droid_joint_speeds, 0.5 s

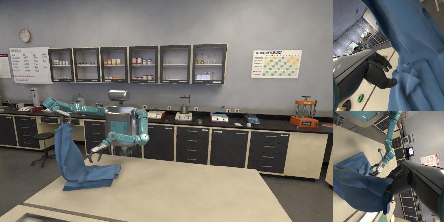R joints 107 16 -68 26 117 -99 -106, 612 -150 439, 36 24 -90, -49 87 4, 1, tips 15 36 125, 22 51 126, 5 53 127. L joints 51 22 -48 95 34 -64 19, 574 56 177, 17 -10 -98, -83 52 -20, 34, tips 15 -22 124, 21 -71 125, 4 -71 125. Torso joints 356. Base. Camera 1535 862 778, -96 -23 -18, -24 97 1

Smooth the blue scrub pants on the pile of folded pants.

[0.00, 0.00, 0.00, 0.00, 0.00, 0.00, 0.00, 1.00, 0.000, 0.000, 0.000, 0.000, 0.000, 0.000, 0.000, 0.000, 0.000, -0.20, -0.13, -0.06, 0.04, -0.45, -0.02, 0.33, 0.65, 0.000, 0.000, 0.000, 0.000, 0.000, 0.000, 0.000, 0.000, 0.000, 0.000, 0.000, 0.000, 0.000]
